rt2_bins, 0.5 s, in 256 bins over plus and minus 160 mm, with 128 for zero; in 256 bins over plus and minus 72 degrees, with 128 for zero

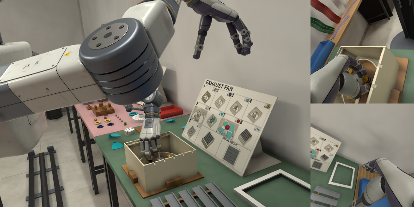R 623 -123 1260, 0 0 -100, 100 0 0, 96, tips 15 -12 123, 21 106 124, 4 106 125, -13 107 122, -28 104 102. L 457 153 863, 9 -5 -99, 43 90 -1, 22, tips 15 -29 124, 24 -65 125, 7 -65 125, -10 -40 64, -22 -40 58. Base. Camera 353 -762 1346, 14 95 -29, 98 -17 -8

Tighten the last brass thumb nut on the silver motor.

0 128 128 128 128 128 128 0 128 128 128 128 128 128 128 128 128 128 128 128 128 128 128 126 127 128 120 120 201 197 128 128 128 128 128 128 128 128 128 128 128 130 128 129 129 128 128 128
